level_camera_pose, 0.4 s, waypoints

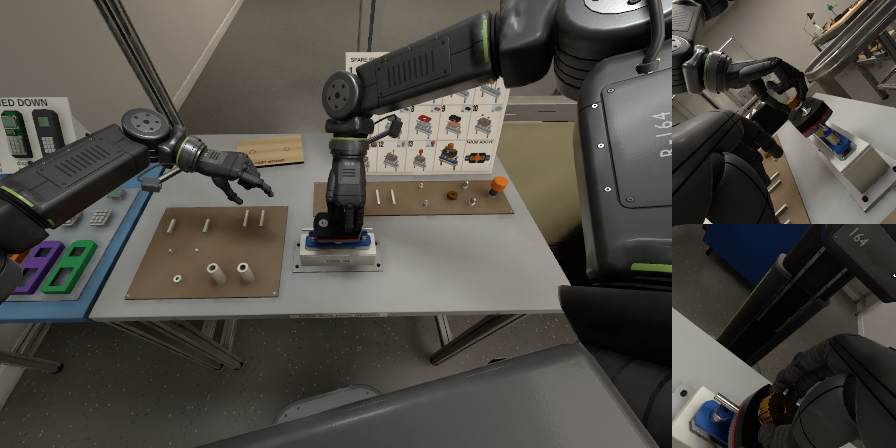R 32 396 308, 0 100 0, -4 0 -100, 19, tips 12 24 104, 20 56 105, 5 56 105, -9 34 54, -18 33 49. L -164 402 363, 43 90 -6, -89 43 12, 46, tips 12 1 103, 13 -79 103, 5 -36 62, -8 -33 55, -18 -32 50. Base. Head -13 53. Camera 535, 0 80 59, 100 0 0
R508599327500600500496500400019t500500500i500500500m500500500r500500500l500500500 L459600341543590494411543512046t500500500i500500500m500500500r500500500l500500500 B500500500 E500500

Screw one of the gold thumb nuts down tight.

R508599327500600500420500440004t503519493i499490497m500489496r500500497l501500498 L459600341543590494410543512046t501499501i500501500r500500499
